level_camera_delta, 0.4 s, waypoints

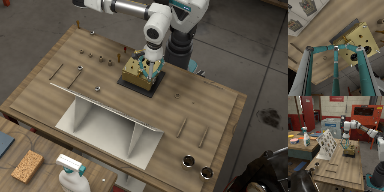R 98 1123 861, -1 100 0, 8 0 100, 12, tips 0 -13 198, 12 5 198, -10 6 198. Base. Camera 1250, 5 83 56, 100 -7 0

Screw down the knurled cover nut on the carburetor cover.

R499502498499634500488t500508497i488494496m510494496 B500500500
